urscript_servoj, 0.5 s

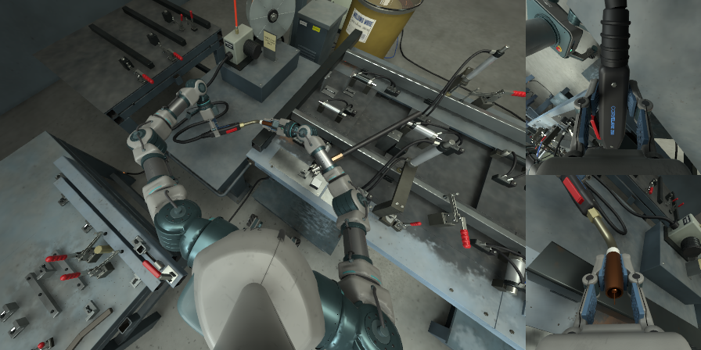R joints 68 -4 -67 57 -85 38 -87, 587 266 262, 14 90 -41, 80 14 59, 19. L joints 66 65 -62 67 101 -100 -53, 467 485 201, -23 -39 -89, 75 51 -42, 36. Torso joints 278. Base. Camera 103 34 950, 33 17 -93, 47 -88 0
servoj([1.1888, -0.0744, -1.1700, 0.9997, -1.4751, 0.6613, -1.5191]) # right
rq_move(205) # right
servoj([1.1594, 1.1288, -1.0801, 1.1632, 1.7657, -1.7461, -0.9209]) # left
rq_move(160) # left
set_torso([0.278])
set_base([0.000, 0.000, 0.0000])

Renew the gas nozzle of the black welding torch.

servoj([1.1885, -0.0574, -1.1704, 1.0223, -1.4749, 0.6678, -1.5097]) # right
rq_move(122) # right
servoj([1.1620, 1.1305, -1.0773, 1.1632, 1.7674, -1.7481, -0.9268]) # left
rq_move(255) # left
set_base([0.000, 0.000, 0.0003])
